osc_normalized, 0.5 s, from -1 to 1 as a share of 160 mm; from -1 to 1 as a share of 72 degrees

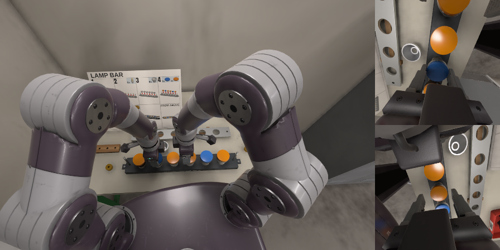R 286 -59 131, 1 0 -100, 99 -14 1, 68. L 305 67 93, -1 0 -100, -99 14 1, 52. Base. Camera 11 -13 746, 55 -10 -83, -19 -98 0

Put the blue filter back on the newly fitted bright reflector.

[0.000, 0.000, 0.000, 0.000, 0.000, 0.000, -0.45, 0.000, 0.001, -0.029, 0.000, 0.000, 0.000, 0.10, 0.000, 0.000, 0.000]
